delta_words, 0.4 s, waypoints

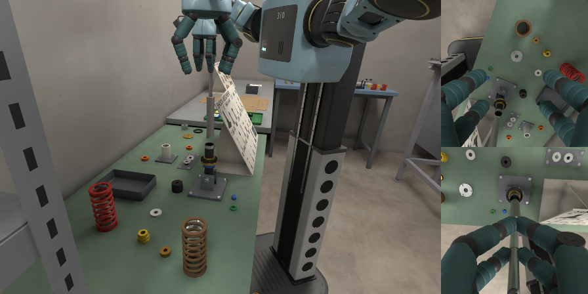R -45 79 775, 0 100 0, 13 0 99, 0, tips 19 -3 130, 19 7 131, -19 9 131, -19 -10 131. L -26 47 481, 0 100 0, -97 0 -22, 55, tips 19 36 131, 19 -36 131, -19 -36 131, -19 36 131. Base. Camera 511, 1 40 92, 100 -3 0

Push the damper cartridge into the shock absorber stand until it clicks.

R up 1 tipaway 0t500522486i500468476m500467477r500533477 L right 0 tipaway 0 open 1t500500500i500500500m500500500r500500500 B500500500
